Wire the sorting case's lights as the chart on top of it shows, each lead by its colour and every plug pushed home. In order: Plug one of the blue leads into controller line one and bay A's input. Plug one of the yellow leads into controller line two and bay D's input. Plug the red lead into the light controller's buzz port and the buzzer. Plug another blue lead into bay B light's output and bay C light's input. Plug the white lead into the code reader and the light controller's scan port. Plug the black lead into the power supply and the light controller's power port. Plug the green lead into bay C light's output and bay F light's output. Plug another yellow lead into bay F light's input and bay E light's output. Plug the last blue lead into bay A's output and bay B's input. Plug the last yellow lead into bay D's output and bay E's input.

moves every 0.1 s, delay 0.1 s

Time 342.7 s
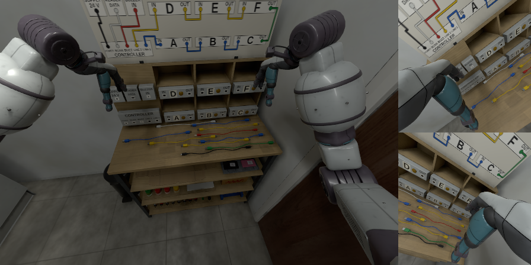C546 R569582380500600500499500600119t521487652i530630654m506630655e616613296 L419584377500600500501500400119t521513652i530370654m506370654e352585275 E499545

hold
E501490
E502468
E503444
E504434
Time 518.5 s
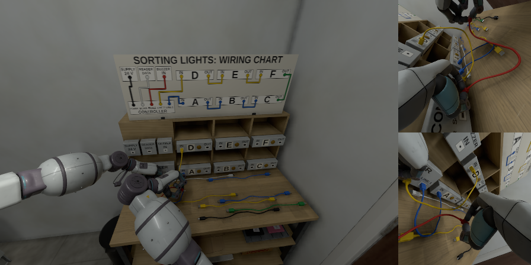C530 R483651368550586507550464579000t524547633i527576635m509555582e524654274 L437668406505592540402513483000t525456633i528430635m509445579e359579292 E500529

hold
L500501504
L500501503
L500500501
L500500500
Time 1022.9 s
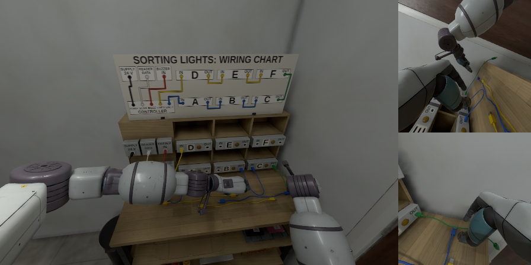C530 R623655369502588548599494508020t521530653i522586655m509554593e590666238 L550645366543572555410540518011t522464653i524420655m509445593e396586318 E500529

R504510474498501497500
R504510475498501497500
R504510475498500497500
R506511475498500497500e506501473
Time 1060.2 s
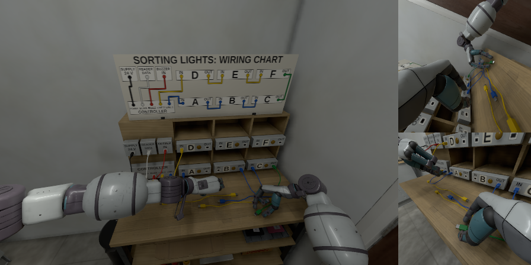C530 R578673358454583467446504584015t521533653i523583655m509554593e605658248 L522648370533572562408540502011t522464653i524420655m509445593e375592302 E500529

R500503500
R500503500
R500503500
R499503500e496502501
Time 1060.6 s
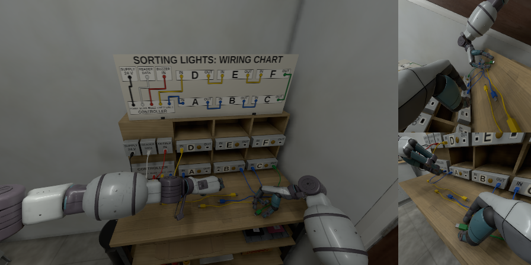C530 R578675358454583468447503585015t521533653i523583655m509554593e605658248 L522648370533572562408540502011t522464653i524420655m509445593e375592303 E500529

hold
R500503500499500500500i500501500
hold
hold
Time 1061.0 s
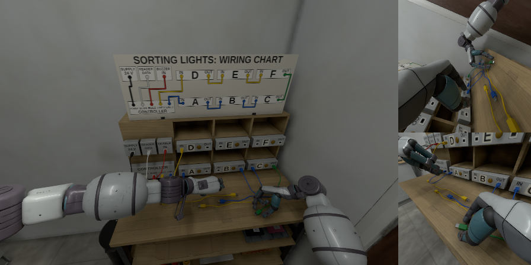C530 R578675358454583468447503585015t522533653i523582654m509554593e604658248 L522648370533572562408540502011t522464653i524420655m509445593e376592303 E500529

Rt500502500
R499502499t500504500i500497500
hold
Rt500504500
Rt499504500i500496500
hold
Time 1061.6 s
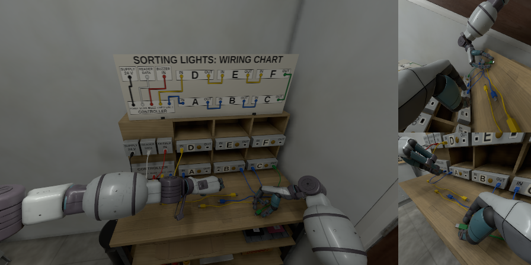C530 R578675358454583468447503585011t522536653i523581655m509554593e604658248 L522648370533572562408540502011t522464653i524420655m509445593e375592302 E500529

Rt499504500i500496500
Rt499504500i500496500
Rt499504500i500496500
Rt499505500i500495500
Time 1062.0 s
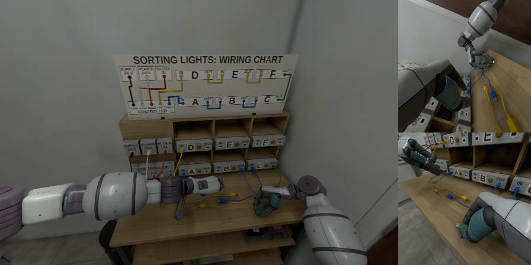C530 R578675358454583468447503585005t522540653i524577655m509554593e604658248 L522648370533572562408540502011t522464653i524420655m509445593e375592303 E500529

Rt499505500i500495500
Rt500505499i501496499
Rt501516495i503486495m500500497
Rt502526490i504477490m500499496
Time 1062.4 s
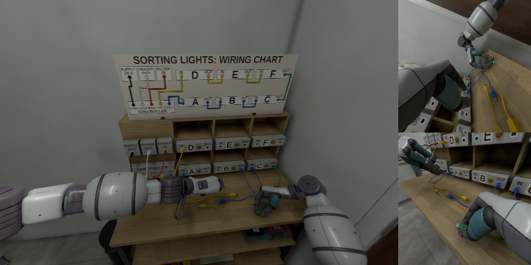C530 R578675358454583468447504584002t522541654i524574655m509555593e604658248 L522648370533572562408540502011t522464653i524420655m509445593e375592303 E500529

Rt502529488i505474489m500500496
Rt502529489i505473489m500500496
Rt502527489m500500496
Ri492474488m500500496
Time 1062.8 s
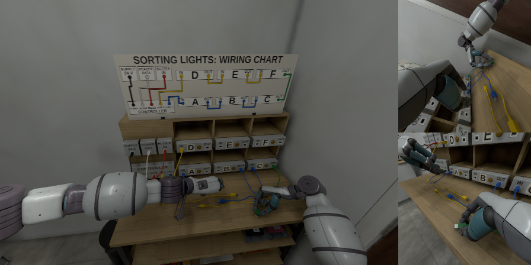C530 R577675358454583468447504584000t521546652i539570654m509554587e604658248 L522647370533572562408540502011t522464653i524420655m509445593e375592303 E500529

Rt507525490m500500496
Rt507518493i491488494m500500496
Ri494486493m500500496
Ri496484492
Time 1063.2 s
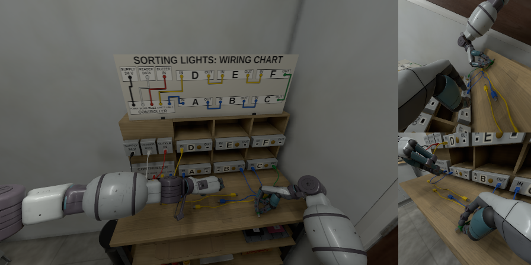C530 R577674358454583468446503584000t512553649i531564652m509554582e604658249 L522647370533572562408540503011t522464653i524420655m509445593e376592303 E500529

Ri499482491m500501498
Rt508513496i498487494
R502507501t503503500i500497499m500500501
Rt502500500i502500500
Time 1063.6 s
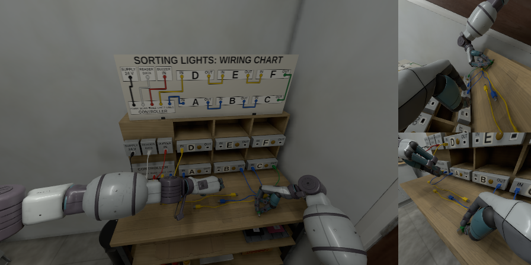C530 R577673359454583468446503584000t509553649i527564652m509555579e604658249 L522648370533572562408540503011t522464653i524420655m509445593e376592303 E500529

Rt503500500i502501500
Rt502500500i501502501
Rt502499500i501503501
Rt502496500i501506501
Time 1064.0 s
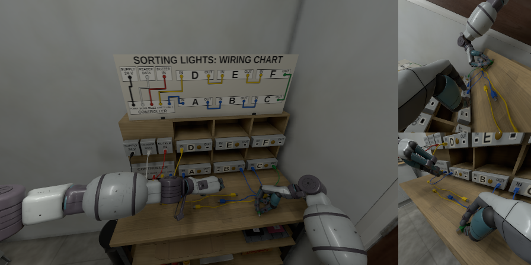C530 R578674359454583468447503585000t510551649i530564652m509555581e604658249 L522648370533572562408540502011t522464653i524420655m509445593e376592303 E500529

Rt506487502i499515502m500499505
Rt509480503i495524503m500500507
Rt511475503i491531503m500500508
Rt506486502i491527501m500500507
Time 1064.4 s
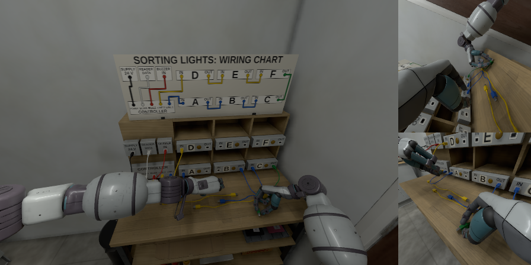C530 R578674358454583468447503584010t518537651i528581654m509554586e604658248 L522648370533572562408540502011t522464653i524420655m509445593e376592303 E500529

Rt502489501i495506500
Rt500499501m500500503
Rt499501500i498497500
Ri499497500
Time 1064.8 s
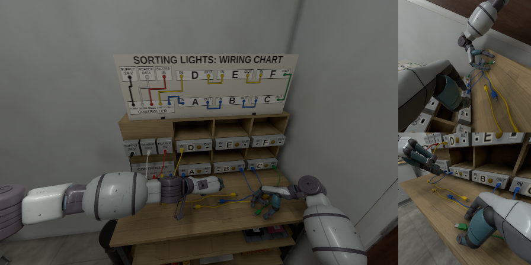C530 R578674358454583468446503584029t522524653i522594654m509554592e604658248 L522647370533572562408540503011t522464653i524420655m509445593e375592303 E500529

Ri499497500
Rt500501500i499496500
hold
Ri499496500
Ri499495500
hold
Ri500494500
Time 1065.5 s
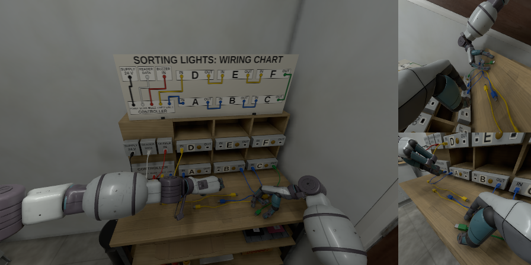C530 R577674359454583469447502585026t521526653i522591655m509554593e604658248 L522648370533572562408540502011t522464653i524420655m509445593e376592303 E500529

hold
hold
Ri500495499
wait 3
R501502499i499498499
R501501499
Ri499499499
R500500500i499501500
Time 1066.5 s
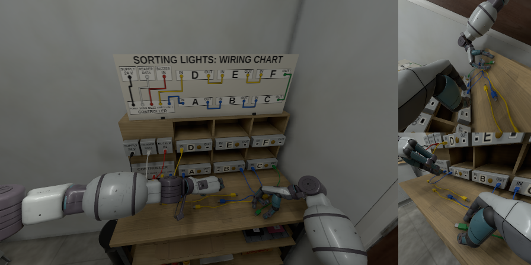C530 R578674358454583468447503585023t521526653i522587654m509554593e604658248 L522647370533572562408540502011t522464653i524420655m509445593e375592302 E500529

hold
Ri499502500
hold
Rt500502500i500500501
R500500500501501500500t500505500i500497501
R500500500502502499500
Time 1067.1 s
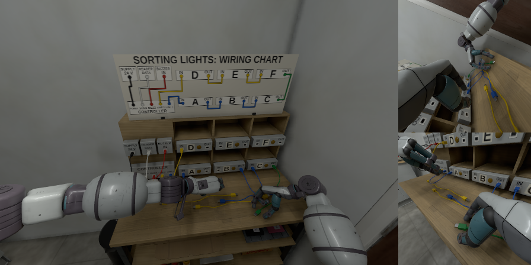C530 R578674358454583468447503585022t521528653i522588655m509554593e604658248 L522647370533572562408540502011t522464653i524420655m509445593e375592302 E500529

R499500499502503499500t500504500i501494500
R499499499502503499500t500504500
R499500499502503499500t500505499i501492498m500500499
R500501500502502499500t501514497i502485496m500500496
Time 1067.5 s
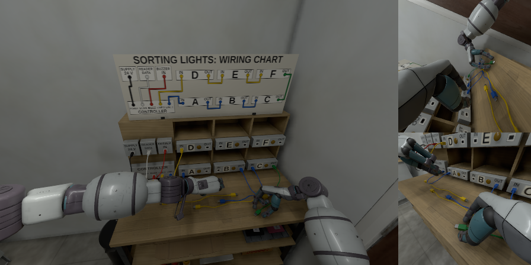C530 R577674358454585473451501587013t521534653i523581655m509554593e603660245 L522647370533572562408540503011t522464653i524420655m509445593e375592302 E500529

R500501500502502499500t500500501i500501500m500500501
R499501500502503500500t500501500i500499500m500500501
R499502499501502500500t499493501i498508502m500500502
R500503499t500497500i499504501
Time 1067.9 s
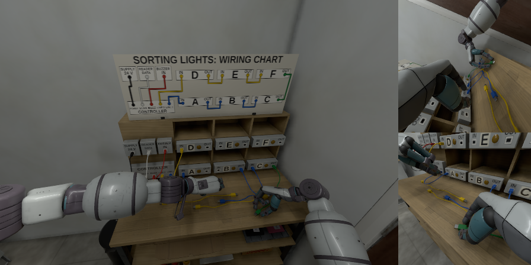C530 R577674358454586476454499589008t522537652i524578654m509554592e602661243 L522648370533572562408540502011t522464653i524420655m509445593e375592302 E500529

Rt500496501
R500503500
R500503500t499497501
hold
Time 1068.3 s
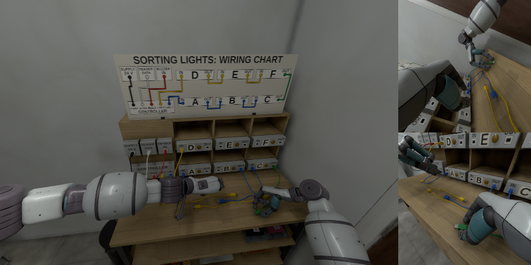C530 R577675359454586476454500589011t523536653i523581655m509554593e603660243 L522648370533572562408540502011t522464653i524420655m509445593e376592303 E500529

Rt498497501
hold
Rt498496501
R499503500t497496501
R499502500
Rt497496500
Rt497496500
hold
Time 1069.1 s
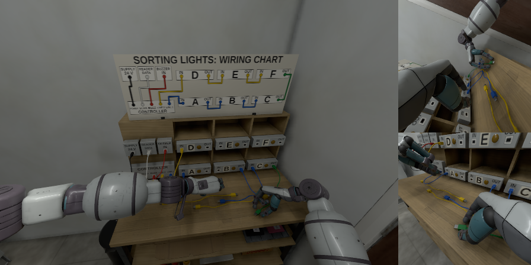C530 R577674359454586476454500589013t522534653i523581655m509554593e603660244 L522648370533572562408540502011t522464653i524420655m509445593e376592302 E500529

hold
Rt498499500i500499500
Rt499504500i500496500
hold
Rt499505500i500495500
Rt499505500i500495500
Rt499506500i500495500
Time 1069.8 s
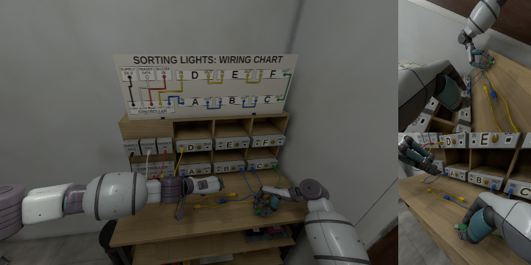C530 R577674359454586476454500589008t522537654i524576655m509554593e603660244 L522647370533572562408540502011t522464653i524420655m509445593e375592303 E500529

Rt499506500i501495500
Rt499507499i501495500
Rt499505498i500497499
Rt499508497i501493497m500500497
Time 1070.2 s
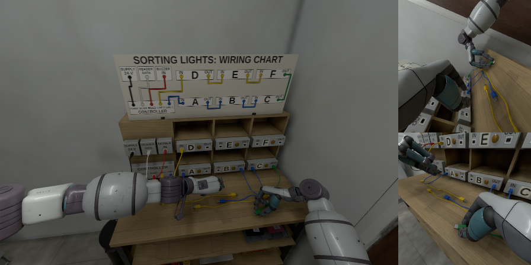C530 R577674359454586476454500589003t523540654i524573656m509554593e603660244 L522648370533572562408540502011t522464653i524420655m509445593e375592303 E500529

Rt500512496i502490496m500499496
Rm500500496
Rm500500496
Rm500500496
